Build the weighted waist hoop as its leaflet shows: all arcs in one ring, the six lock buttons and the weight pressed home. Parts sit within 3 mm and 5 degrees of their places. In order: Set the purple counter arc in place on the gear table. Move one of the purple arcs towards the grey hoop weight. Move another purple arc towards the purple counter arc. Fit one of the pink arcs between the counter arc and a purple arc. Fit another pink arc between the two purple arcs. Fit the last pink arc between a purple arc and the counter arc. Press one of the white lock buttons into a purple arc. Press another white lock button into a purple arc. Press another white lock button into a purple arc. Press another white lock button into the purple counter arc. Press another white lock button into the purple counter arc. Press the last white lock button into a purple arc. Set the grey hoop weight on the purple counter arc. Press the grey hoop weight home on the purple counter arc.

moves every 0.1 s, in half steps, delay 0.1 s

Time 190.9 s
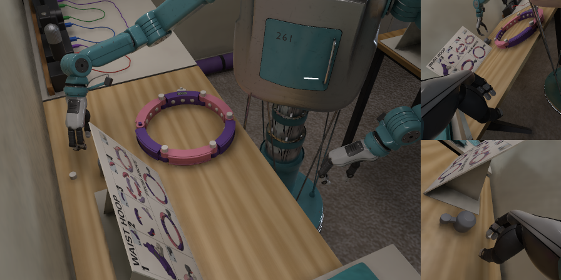C545 R404702453501600502488502401034t515522624i521571625m504572625e453651528 L582694413500600500600500504032t515477624i522430626m504429626e672620424

R468538428499504503500
R479540448
R490538470
R498532488
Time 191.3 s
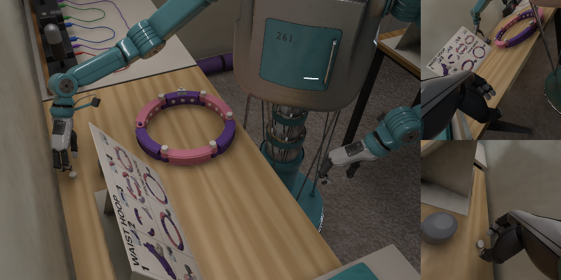C545 R397709439501600502485502401034t515522624i521571625m504572625e451648508 L582694413500600500600500504032t515477624i522430626m504429626e672620424

R501522496
R502514499
R500508500500502500500
hold
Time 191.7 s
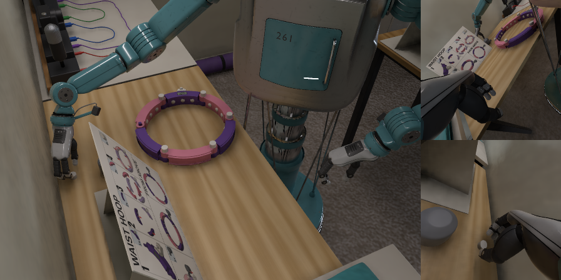C545 R397714437500600502485502401034t515522624i521571625m504572625e452648503 L582694413500600500600500504032t515477624i522430626m504429626e672620424

hold
hold
R499506498
R501514496
R499518498
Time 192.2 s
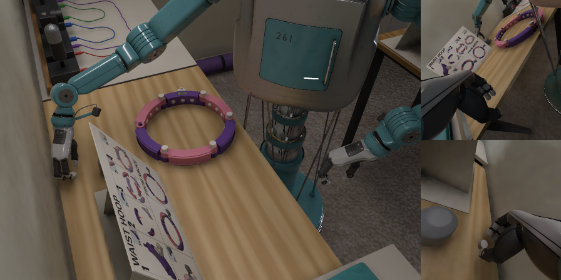C545 R397715437501600502484502401034t515522624i521571625m504572625e452648503 L582694413500600500600500504032t515477624i522430626m504429626e672620424

R500520500
R500516500
R500510500
R500504500
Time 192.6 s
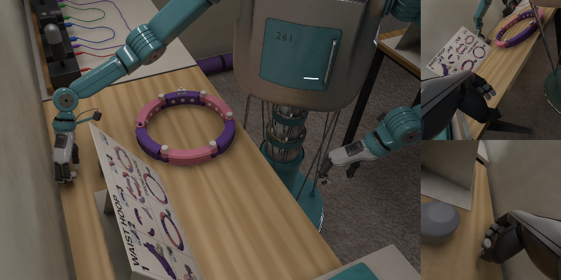C545 R397718437501600502485502401034t515522624i521571625m504572625e452648500 L582694413500600500600500504032t515477624i522430626m504429626e672620424

R500502500
hold
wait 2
Rt500506500i500495500m500494500
Rt500511500i500490500m500489500
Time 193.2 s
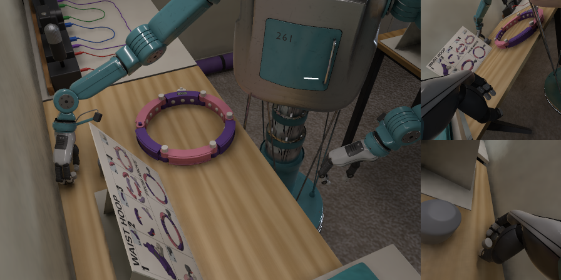C545 R397719437501600502485502401033t515522624i521571625m504572625e452647499 L582694413500600500600500504032t515477624i522430626m504429626e672620424

Rt500504500i500499500m500499500
Rt501510498i499495499m500497499
Rt500502500i500497500m500496500
Rt500503499i500496499m500496499
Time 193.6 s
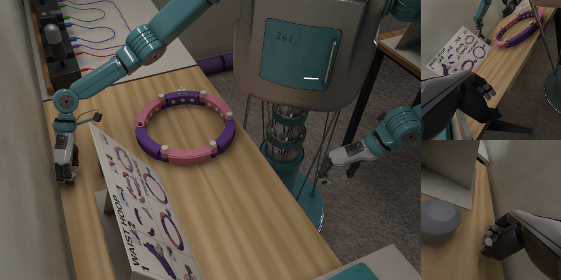C545 R397719437501600502485502401018t515532624i521565625m504566625e452647499 L582694413500600500600500504032t515477624i522430626m504429626e672620424

Rt501509497i500494498m501496498
Rt502518493i499490496m501495497
hold
Rm500494498
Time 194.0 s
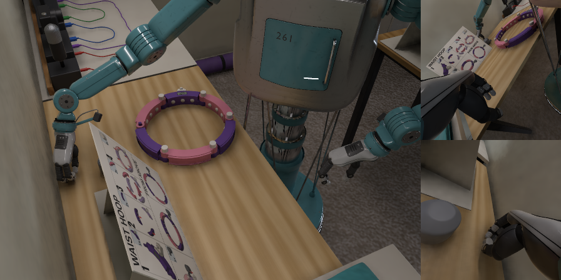C545 R397719437501600502485502401013t516534623i521562624m504563625e452647499 L582694413500600500600500504032t515477624i522430626m504429626e672620424

Rt501515495i500490497m500493498
hold
Rt501512496i500492498m500494498
R500498500
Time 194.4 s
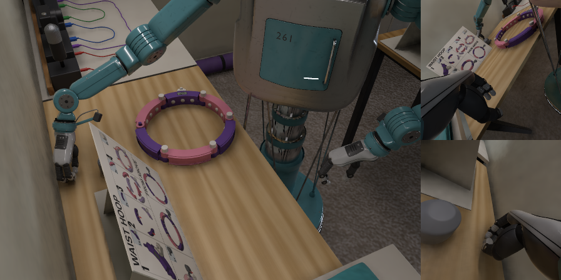C545 R397719437501600502485502401012t516534623i521561624m504563625e452647499 L582694413500600500600500504032t515477624i522430626m504429626e672620424

R500482500i499493498
R500462500t501514496i499492498m501494498
R501438502
R504424507
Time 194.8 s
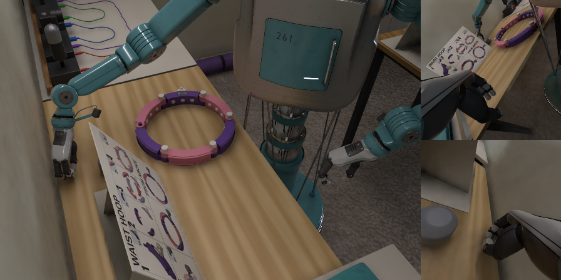C545 R397715437500600502485502401013t516534623i521562625m504563625e452648502 L582694413500600500600500504032t515477624i522430626m504429626e672620424

R518432523500496500500t501515495i500491497m500493498
R538452540500492500500t501517494i500489496m500492497
R552476555499490498500
R557492563499490498500i499489496m500491497e524520585
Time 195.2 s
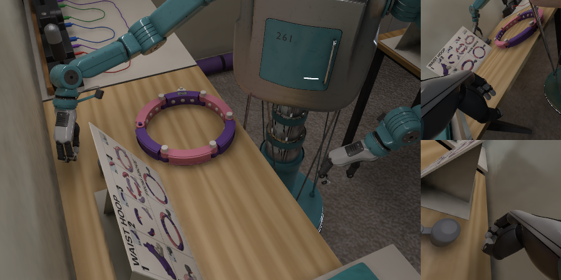C545 R402701443499600502488502401012t516534623i522561625m504563625e451649516 L582694413500600500600500504032t515477624i522430626m504429626e672620424

R560502567499490498500e529518583
R560506567499490498500
R562504566499488498500
R562504566502488499500
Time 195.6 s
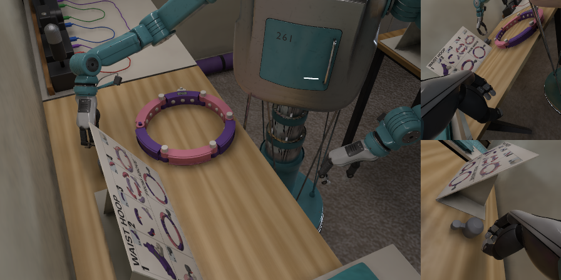C545 R415701457500600501495501400012t516534623i521561624m503562625e457652534 L582694413500600500600500504032t515477624i522430626m504429626e672620424

R560502567502490499500
R558504567499490498500
R558504567499488498500
R559504565502488499500
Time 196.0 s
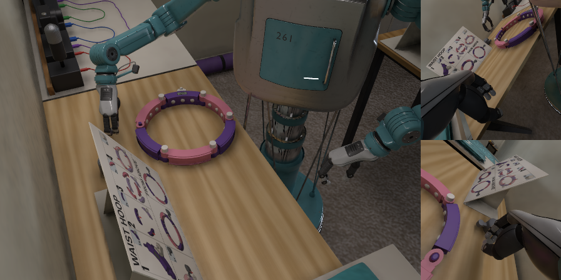C545 R426701469499600501502501400012t516534623i521561624m503562625e465653550 L582694413500600500600500504032t515477624i522430626m504429626e672620424

R559504565502490499500
R559506563501490497500
R545512548499492498500
R528518529500494500500
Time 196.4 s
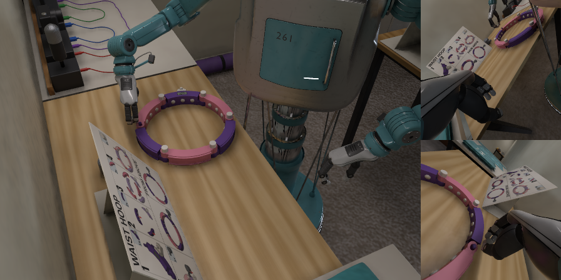C545 R440702484500600502511502401012t516534623i521561624m503562625e476651563 L582694413500600500600500504032t515477624i522430626m504429626e672620424

R515518512t501514495i499492498m501493497
R505514503t501511497i499494499m501494498
R500508500
Rt500511497
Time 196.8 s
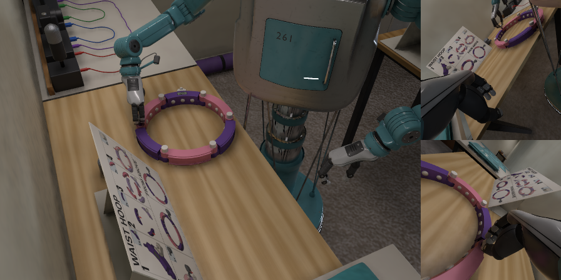C545 R443706486500600501513501401013t516534624i521561625m504563626e480651565 L582694413500600500600500504032t515477624i522430626m504429626e672620424

Rt500511497i500494498
Rt500509497i500495498m501495498
Rt500508498i500496499
Ri500497499m500496498
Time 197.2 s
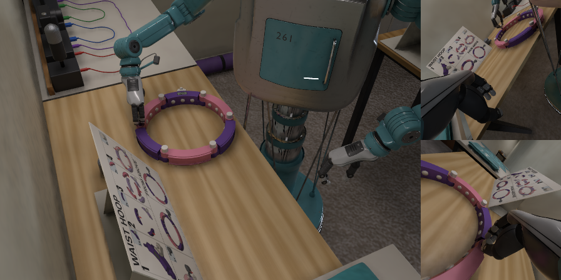C545 R442706486500600502513502401013t515533624i521561625m504562626e480651565 L582694413500600500600500504032t515477624i522430626m504429626e672620424

hold
R499502498
R499504496503500501500
R501504496503500503500
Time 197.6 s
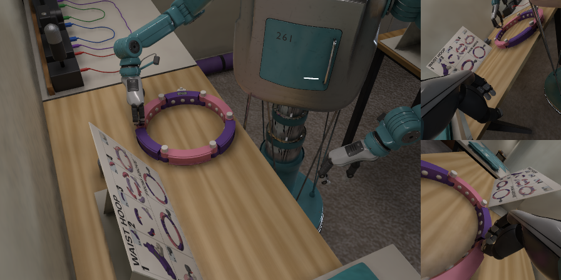C545 R442706486500600502513502401013t515533624i521561625m504563625e480651565 L582694413500600500600500504032t515477624i522430626m504429626e672620424

hold
Rt500509497m501495498
R499504498i500496498
R499506498t500510497
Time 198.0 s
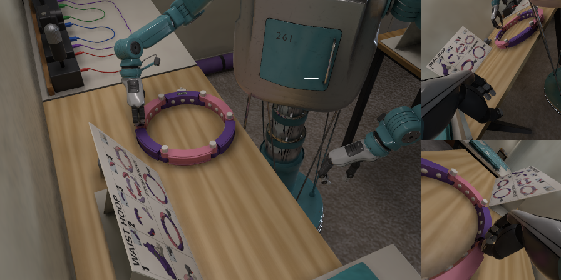C545 R442706486498600503512503401013t515533624i521561625m504563625e480651565 L582694413500600500600500504032t515477624i522430626m504429626e672620424

R500508500t501511496i500495498
R501508502t501515495i499493498m500493497
R502508499t501518494i499490498m500492497
R502508499t501518494i499490497
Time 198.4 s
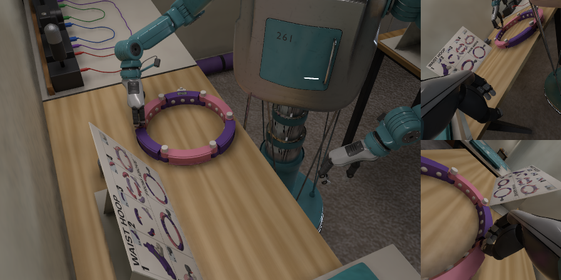C545 R442708486498600503513503401013t516534624i521561625m504563625e480651564 L582694413500600500600500504032t515477624i522430626m504429626e672620424

R500508500
R500510500t501517494
hold
Rt501512496i500494498m501494497
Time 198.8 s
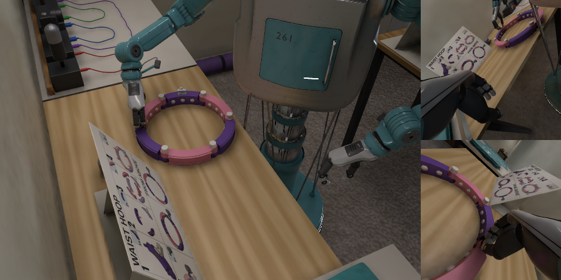C545 R443709485498600503513503401012t516534624i521560625m504562625e480652564 L582694413500600500600500504032t515477624i522430626m504429626e672620424

Rt501513496
hold
Rt501515495i499493498m500493498
Rt501516495
